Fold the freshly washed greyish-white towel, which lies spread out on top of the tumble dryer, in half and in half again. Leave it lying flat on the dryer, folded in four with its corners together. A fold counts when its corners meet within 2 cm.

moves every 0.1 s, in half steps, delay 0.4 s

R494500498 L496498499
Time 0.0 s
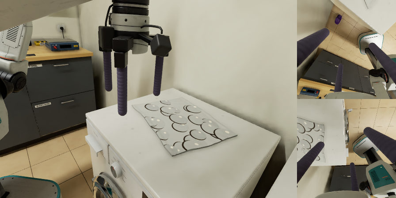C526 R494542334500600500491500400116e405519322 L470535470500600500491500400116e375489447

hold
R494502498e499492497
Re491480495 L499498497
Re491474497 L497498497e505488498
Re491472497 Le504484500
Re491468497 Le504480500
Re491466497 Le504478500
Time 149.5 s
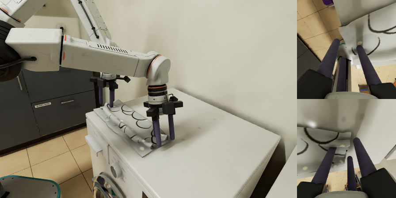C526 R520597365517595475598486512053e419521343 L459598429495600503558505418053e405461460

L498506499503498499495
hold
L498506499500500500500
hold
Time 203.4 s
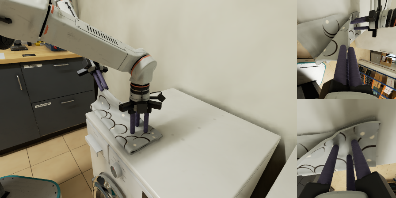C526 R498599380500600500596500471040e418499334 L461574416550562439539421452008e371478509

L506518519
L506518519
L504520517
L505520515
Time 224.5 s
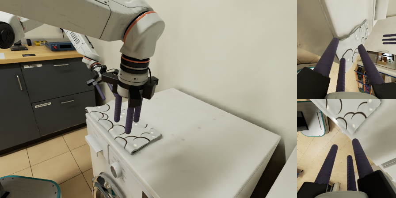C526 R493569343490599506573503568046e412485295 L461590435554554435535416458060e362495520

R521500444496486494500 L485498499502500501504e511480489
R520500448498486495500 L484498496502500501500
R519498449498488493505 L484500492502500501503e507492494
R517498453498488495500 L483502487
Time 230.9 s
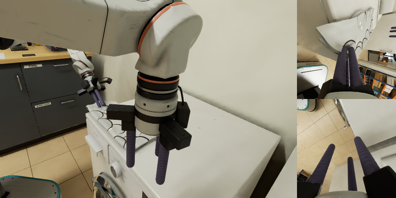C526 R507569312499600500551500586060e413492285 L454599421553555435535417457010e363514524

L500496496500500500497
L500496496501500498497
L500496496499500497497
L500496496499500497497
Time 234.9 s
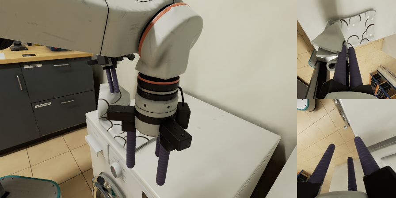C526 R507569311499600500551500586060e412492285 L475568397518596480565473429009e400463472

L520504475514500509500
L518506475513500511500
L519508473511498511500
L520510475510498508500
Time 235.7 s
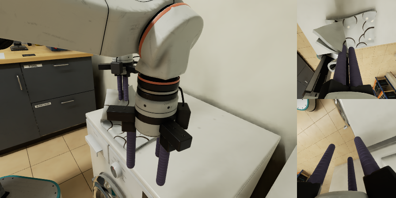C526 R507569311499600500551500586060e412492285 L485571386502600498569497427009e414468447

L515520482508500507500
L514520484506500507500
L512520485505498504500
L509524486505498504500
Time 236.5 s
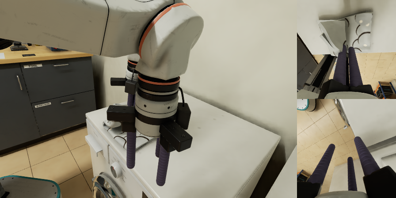C526 R507569311499600500551500586060e412492285 L493580377490599510570514430009e424482426

L507522492504500501500
L505520493504500501500
L503518493
L502518494501500503500
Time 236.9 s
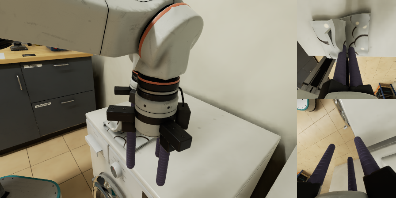C526 R507569311499600500551500586060e412492285 L495586374488599512570517430009e426489420

L501516496
L501514498502500501500
L500510500502500501500
hold
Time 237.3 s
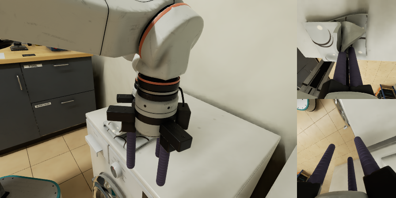C526 R507569311500600500551500586060e412492285 L497590372486598514570520431009e428495416

hold
hold
hold
hold
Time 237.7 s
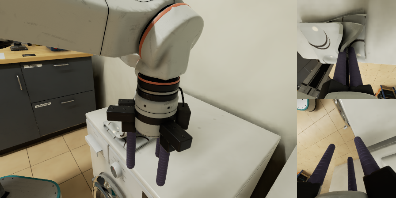C526 R507569311499600500551500586060e412492285 L497593371485598515569521431009e429498414

L498498506
hold
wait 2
L497498501500498500500
L498500499
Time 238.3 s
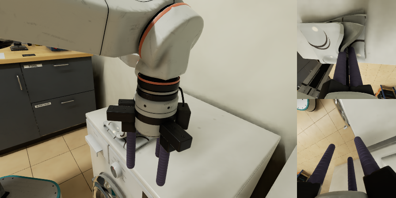C526 R507569311499600500551500586060e412492285 L497593372485598515569521431009e429498415

L498502499500496500500
L499502502500494500500
L500502500
L500502500500496500500
L500502500500494500500
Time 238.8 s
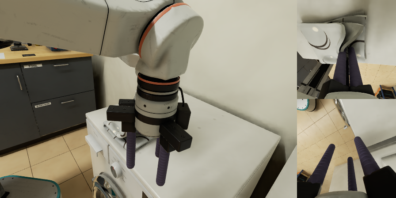C526 R507569311499600500551500586060e412492285 L498593371485598515570521432009e429498414

L500502500500494500500
L498502499500494500500
L498502499500494500500
L498502499500494500500
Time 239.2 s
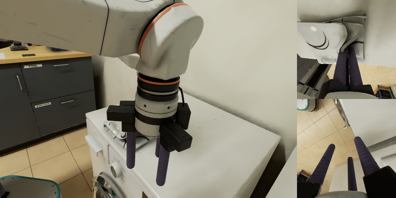C526 R507569311499600500551500586060e412492285 L498594371485598514573521435009e429500414

L498502499
L499502502500496500500
L499502502
hold
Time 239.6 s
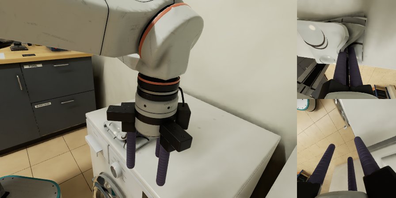C526 R507569311499600500551500586060e412492285 L499595371484598513576521438009e429502413

hold
hold
hold
L497500503499500497500
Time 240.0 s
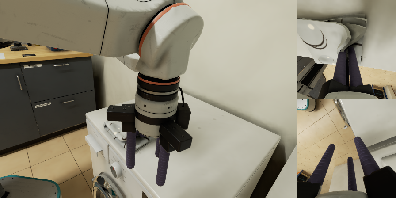C526 R507569311499600500551500586060e412492285 L499596370483598513577521440009e430503412

L497502501e498504493
Re507516503 L497502501499500497500
L498502499497500497500
L498500499497500497500
L498498499499502497504
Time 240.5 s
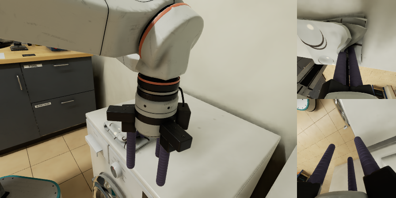C526 R507569311499600500551500586060e412491285 L499596370484598513577520440009e429502412

L498498499497502497500
L500500500496502494507
L502500501494502493500
L501498498494500493506
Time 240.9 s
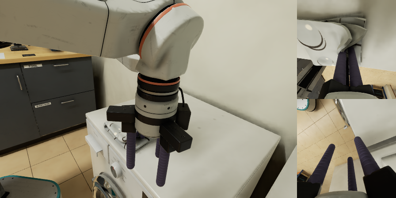C526 R507569311499600500551500586060e412492284 L500597370486598511577518439009e429501413

L503498499494500493500
L501498496494502493506
L503496497494502493500
L503498497494500493508
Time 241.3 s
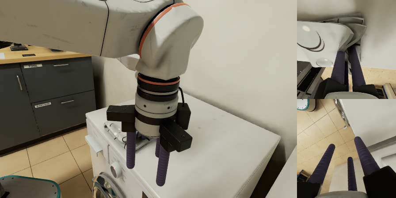C526 R507569311499600500551500586060e412492284 L500597369491599508577512437023e429498416

L503498497494502493500
L503498497495502492508
L504496495493502491500
L504496495493504491508
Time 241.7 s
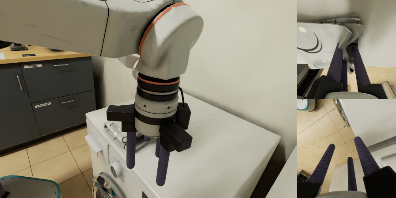C526 R507569311499600500551500586060e412492284 L502597368496600504577506436037e429496419

L505494493493504491500
L505496493492502493509
L505496493494502493500
L504494495494504493509
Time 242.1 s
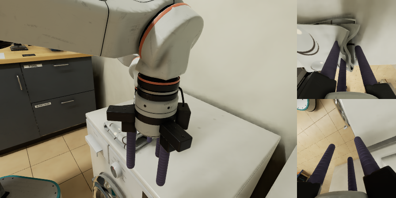C526 R507569311499600500551500586060e412492284 L503596367502600499575498434053e429494423

L505494493494504493500
L505496493494502493509
L505494493494502493500
L504494495496504494500
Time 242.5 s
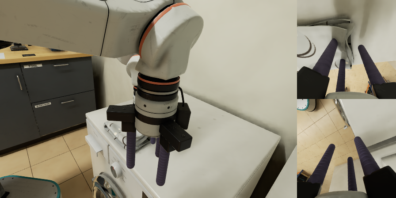C526 R507569311499600500551500586060e412492284 L504595365507600494574491433071e429492425

L501496496497502497500
hold
hold
hold
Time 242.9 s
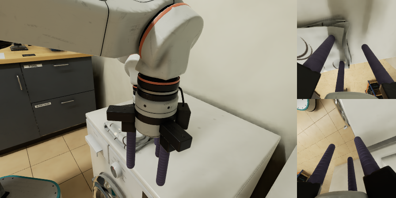C526 R507569311499600500551500586060e412492284 L506595363511599490572485432080e429491427

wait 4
L498490499
L498482499
L499474502
L499470504
L500470506
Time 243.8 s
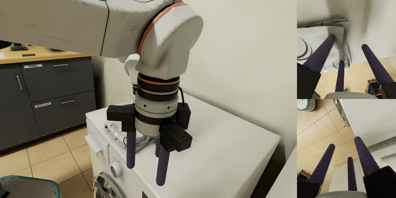C526 R507569311499600500551500586060e412492284 L506595363511599490572485432080e428491427

L501472509e498496495
L503474510
L501480509
L498488506
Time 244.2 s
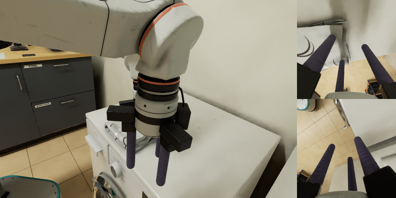C526 R507569311499600500551500586060e412492284 L506589363511599490571484432080e427489428

hold
hold
L496500492
L494502483
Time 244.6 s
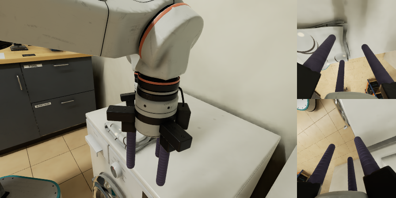C526 R507569311499600500551500586060e412493284 L507584365511599489572484432080e426486429

L491506478
L490510475
L492512476
L495512479
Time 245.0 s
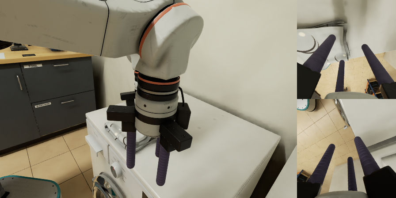C526 R507569311499600500551500586060e412493284 L507585363511599489572485432080e427487428

L496514483
L496516488
L500518496
L504518500
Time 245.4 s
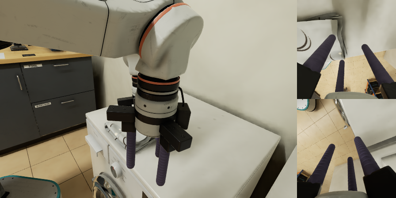C526 R507569311499600500551500586060e412493284 L506587358511599490572485432080e427489424

L506514500
L506512500
L506506502
L507500505
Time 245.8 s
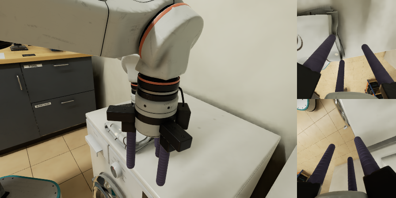C526 R507569311499600500551500586060e412492284 L506591355511599490572485432080e428493422

L508498507
L507498509
L509498510
L511500511
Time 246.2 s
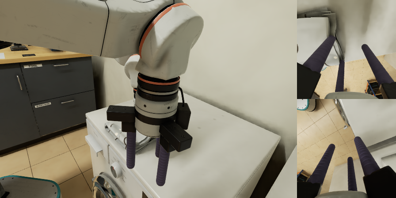C526 R507569311499600500551500586060e412492284 L508594355511599490572485432080e429495421

L511500511
L513498511
L511496511
L509496510
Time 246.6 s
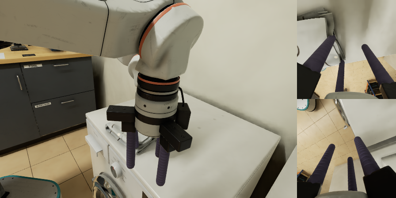C526 R507569311499600500551500586060e412492284 L510594357511599490572485432080e430497421

L509498510
L509500510
L508498507
L504498506
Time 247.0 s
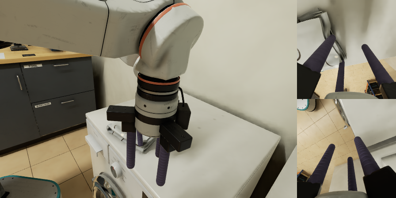C526 R507569311499600500551500586060e412492284 L513594359511599490572485432080e430499421

hold
hold
hold
R497498501500500500505 L499490504500498500500
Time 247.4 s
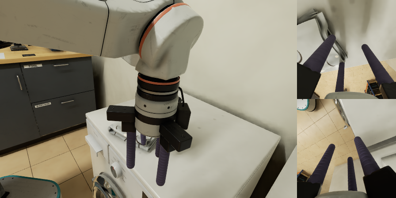C526 R507569311499600500551500586060e412492284 L516594360511599489572485432080e431501421

L500480504500496500500e498498489
L500476506500494500500
R496496500500500500504 L501476509500492500500
L506478513500490500500
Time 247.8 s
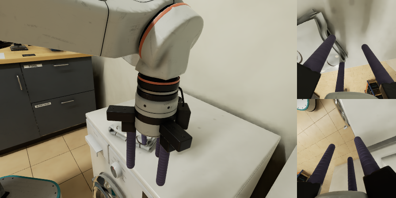C526 R507569311499600500551500586060e412493284 L516593361511599490572485432080e431500421

R497498501500500500505 L513478518500488500500
L515480523500486500500
R497498503500500500505 L517482528500488500500
L516488527500488500500
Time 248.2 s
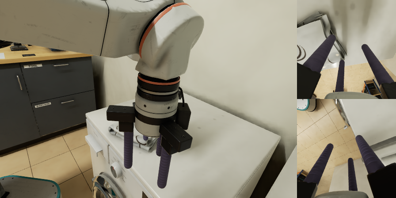C526 R507569311499600500551500586069e412492284 L517589362512599490576485437080e430497421

R497498501498500499506 L514494525501488498500
R497498501 L513500522501490498500
R497498501500500500505 L512504519500490500500
L509506516500490500500
